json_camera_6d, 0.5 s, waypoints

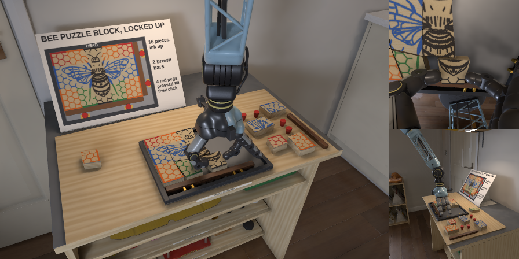R 58 84 794, 0 79 62, 91 -26 33, 43, tips 0 -36 158, 30 118 163, 0 30 160, -30 115 165. Camera 591, 1 -79 -62
{"arm": {"position": [0.058, 0.084, 0.794], "rotation": [-0.417, -0.563, 0.714, 0.909, -0.255, 0.330], "gripper": 0.043, "thumb": [0.000, -0.036, 0.158], "index": [0.030, 0.118, 0.163], "middle": [0.000, 0.030, 0.160], "ring": [-0.030, 0.115, 0.165]}}

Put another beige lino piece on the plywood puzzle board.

{"arm": {"position": [0.060, 0.082, 0.793], "rotation": [-0.417, -0.563, 0.714, 0.909, -0.255, 0.330], "gripper": 0.028, "thumb": [0.000, -0.030, 0.155], "index": [0.030, 0.111, 0.167], "middle": [0.000, 0.021, 0.157], "ring": [-0.030, 0.118, 0.164]}}
